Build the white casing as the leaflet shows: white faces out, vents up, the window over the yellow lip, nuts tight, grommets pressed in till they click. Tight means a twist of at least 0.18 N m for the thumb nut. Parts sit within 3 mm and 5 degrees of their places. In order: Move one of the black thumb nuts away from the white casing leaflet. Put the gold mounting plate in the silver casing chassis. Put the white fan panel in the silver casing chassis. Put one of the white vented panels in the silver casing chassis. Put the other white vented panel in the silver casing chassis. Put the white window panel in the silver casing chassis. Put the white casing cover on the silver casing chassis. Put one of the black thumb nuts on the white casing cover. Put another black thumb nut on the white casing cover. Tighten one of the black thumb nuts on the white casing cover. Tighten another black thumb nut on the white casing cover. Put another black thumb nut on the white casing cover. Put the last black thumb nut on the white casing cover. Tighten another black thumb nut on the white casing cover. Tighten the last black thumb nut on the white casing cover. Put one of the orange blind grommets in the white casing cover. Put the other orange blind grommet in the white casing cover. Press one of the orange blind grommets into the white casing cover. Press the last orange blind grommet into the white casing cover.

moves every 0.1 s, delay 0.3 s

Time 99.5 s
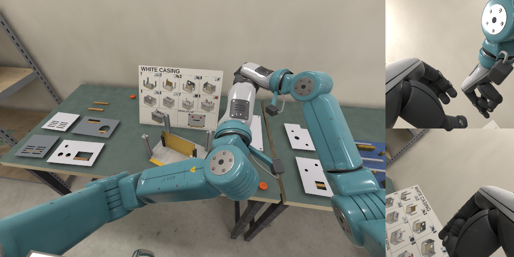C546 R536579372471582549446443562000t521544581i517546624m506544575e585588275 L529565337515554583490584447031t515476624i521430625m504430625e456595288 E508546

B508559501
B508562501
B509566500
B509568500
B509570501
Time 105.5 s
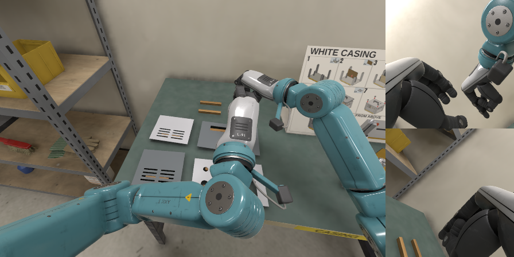C546 R534579359471582549446444562000t521544581i517546624m506544575e592588267 L527564324515554583490584447031t515476624i521430625m504430625e455596284 E508546

R501534508491501497500 L502544509496500501500e486509492
R502536508490501497500 L502548510496500501500e486508493
R502537508490501496500 L503549510495501501500e488507492
R502535508490500496500 L503547509495501500500e491506492
R502531507491500497500 L502542508496500500500
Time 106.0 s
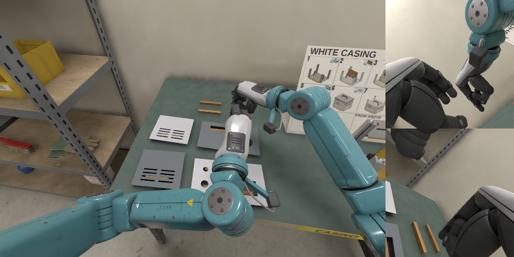C546 R535592362475588539444454569000t521544581i517546624m506544575e590588268 L528581327514558580489581443031t515476624i521430625m504430625e451600280 E508546

R501524505494501497500 L501533506497500501500
R501518503496501498500 L501522504
R501509502 L501511502499501500500
R500503501499500500500
hold
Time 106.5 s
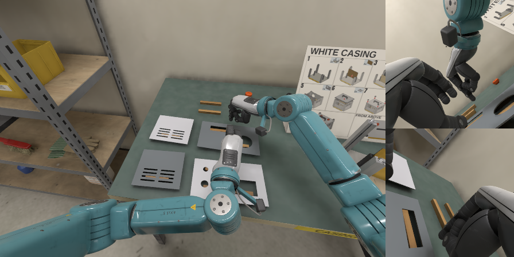C546 R536608365481595526443468575000t521544581i517546624m506544575e587587271 L529602331514564576488577437031t515476624i521430625m504430625e446603276 E508546

hold
R499509500
R499518501
R499520501
R500515500
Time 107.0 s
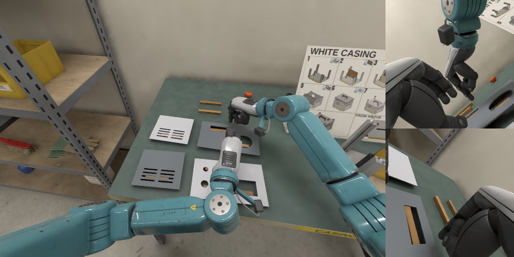C546 R536610365481595525443469576000t521544581i517546624m506544575e586587271 L529604332514564575488577437031t515476624i521430625m504430625e446603276 E508546

R500509499
Ri500502501
hold
Ri499502501
L500501501
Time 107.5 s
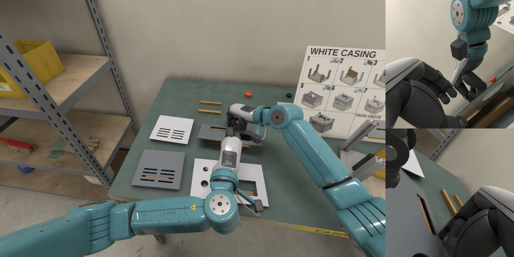C546 R536617365481595525443469576000t521544581i517546624m506544575e584589270 L529604332514564575488577437031t515476624i521430625m504430625e446603276 E508546

L501505507
L502509513
L503510516
L503509515t500498500i500502500m500503500
L502507513t500499500i500500501m500501500
